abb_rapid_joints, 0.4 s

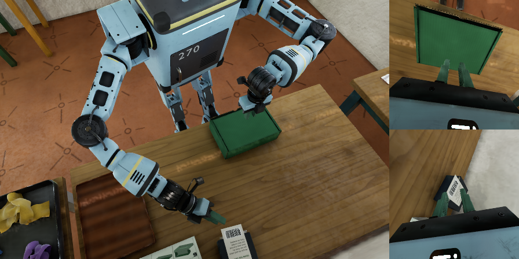R joints 86 51 -99 79 103 -13 61, 641 -279 123, 67 47 -58, 39 44 81, 30. L joints 92 23 -86 110 81 -93 76, 386 50 183, 0 0 -100, 17 98 0, 22. Torso joints 495. Base. Camera 712 -389 999, -42 23 -88, 53 85 -3
T_ROB_R: MoveAbsJ [86.5,51.0,-98.8,78.9,102.6,-13.1,60.8], vmax, fine, tool0;
T_ROB_R: g_MoveTo 29.6;
T_ROB_L: MoveAbsJ [92.5,23.0,-86.5,109.7,80.7,-92.7,76.1], vmax, fine, tool0;
T_ROB_L: g_MoveTo 22.4;
Set_torso [495.2];
Set_base [0.0,0.0,0.0];

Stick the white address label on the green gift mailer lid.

T_ROB_R: MoveAbsJ [87.6,50.6,-112.8,83.4,111.4,14.4,63.9], vmax, fine, tool0;
T_ROB_L: MoveAbsJ [92.5,22.9,-86.5,109.6,80.7,-92.7,76.2], vmax, fine, tool0;
